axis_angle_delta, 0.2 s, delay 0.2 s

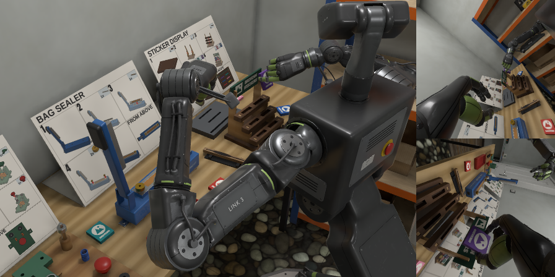R 444 -192 224, 88 14 -46, -15 99 3, 29, tips 15 17 124, 15 76 125, 6 45 63, -10 43 56, -22 42 51. L 278 236 394, 37 -31 -88, -40 80 -45, 22, tips 15 -28 124, 24 -65 126, 6 -65 125, -10 -40 66, -21 -39 60. Base. Camera -406 836 946, 60 -53 -60, -67 -75 0

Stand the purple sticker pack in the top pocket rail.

right position: -0.4 5.3 -2.1; rotation: 0.04 -1.00 0.06 16.9; gripper: 1.4; thumb: 0.1 1.5 -0.3; index: 0.1 -1.5 -0.3; middle: 0.0 0.0 0.1; ring: 0.0 0.0 0.0; little: 0.1 -0.1 0.0
left position: 0.0 0.0 0.0; gripper: 2.2; thumb: 0.0 0.0 0.1; index: 0.0 0.0 0.0; middle: 0.0 0.0 0.0; little: -0.1 0.0 -0.1
base: 0.0 0.0 0.0
